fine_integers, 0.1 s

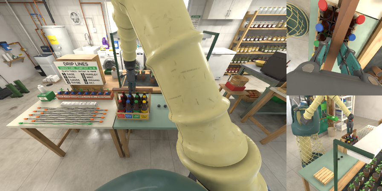R 755 -244 1068, 0 -1 -100, 88 -47 1, 29. Base. Camera 128 -38 1515, 70 -34 -62, -44 -90 0
75454,-24407,106801,26833,16135,-28,2948,0,0,0

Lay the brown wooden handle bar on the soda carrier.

75429,-24300,106272,26825,16138,-21,46,3,6,1
